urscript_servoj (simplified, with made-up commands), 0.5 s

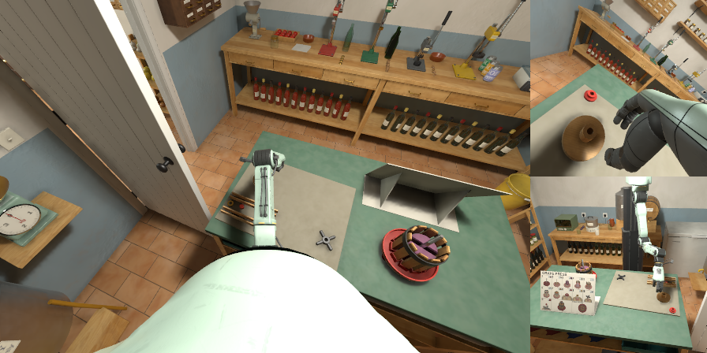R joints -2 20 89 -15 -75 25, 709 -10 110, 0 0 -100, 92 -39 0, 50, tips 19 22 148, 30 90 150, 8 91 150, -14 48 79. Torso joints 794. Base. Camera 104 2 895, 59 2 -80, 3 -100 0
servoj([-0.0365, 0.3470, 1.5447, -0.2617, -1.3048, 0.4281])
rq_move(145)
set_thumb([0.019, 0.022, 0.148])
set_index([0.030, 0.090, 0.150])
set_middle([0.008, 0.091, 0.150])
set_ring([-0.014, 0.048, 0.079])
set_torso([0.794])
set_base([0.000, 0.000, 0.0000])

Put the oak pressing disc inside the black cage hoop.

servoj([-0.1006, 0.3903, 1.3798, -0.2923, -1.1841, 0.4879])
rq_move(146)
set_middle([0.009, 0.091, 0.150])
set_ring([-0.014, 0.048, 0.080])
